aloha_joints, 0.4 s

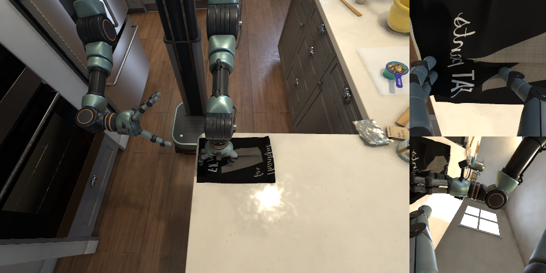R joints 32 -6 45 81 -83 -122, 575 59 1112, 3 100 -8, -33 9 94, 126, tips 0 -78 144, 12 104 128, -12 103 128. L joints 40 -1 38 0 -77 -89, 613 224 932, 3 -1 -100, 0 100 -1, 91, tips 0 40 146, 12 -68 147, -12 -69 147. Torso joints 935. Camera 859 242 1586, -47 -11 -88, -6 99 -9
[0.701, -0.019, 0.671, -0.003, -1.337, -1.555, 0.72, 0.000, 0.040, 0.146, 0.012, -0.068, 0.147, -0.012, -0.069, 0.147, 0.560, -0.112, 0.788, 1.418, -1.443, -2.125, 1.00, 0.000, -0.078, 0.144, 0.012, 0.104, 0.128, -0.012, 0.103, 0.128, 0.935]

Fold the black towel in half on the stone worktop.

[0.686, -0.016, 0.712, 0.007, -1.364, -1.559, 0.73, 0.000, 0.040, 0.146, 0.012, -0.069, 0.147, -0.012, -0.069, 0.147, 0.557, -0.112, 0.795, 1.417, -1.444, -2.122, 1.00, 0.000, -0.078, 0.144, 0.012, 0.104, 0.128, -0.012, 0.104, 0.128, 0.935]
